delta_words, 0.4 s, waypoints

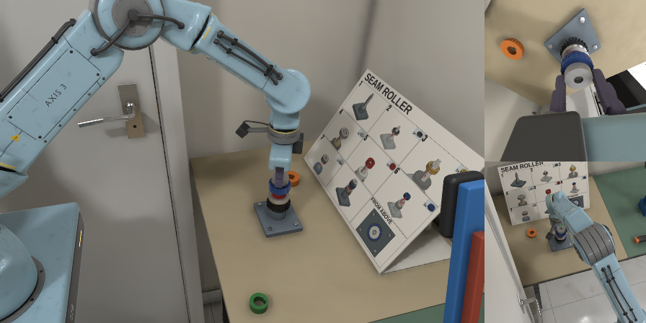R 86 534 688, 0 100 0, -16 0 -99, 37. Base. Camera 668, 0 60 80, 100 0 0

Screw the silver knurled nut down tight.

R right 7 up 1 near 1 cw 18 close 37 B500500500
